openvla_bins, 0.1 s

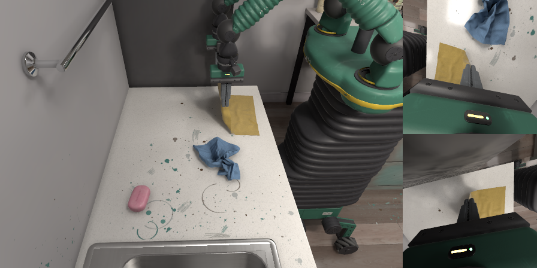R 77 -281 1203, 2 74 67, 100 -4 2, 2. L 87 -115 1019, 2 75 66, -100 4 -2, 2. Base. Camera 1642, 0 -74 -67

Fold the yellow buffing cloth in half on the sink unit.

115 139 137 128 128 128 0 116 139 137 128 128 128 2 128 128 128
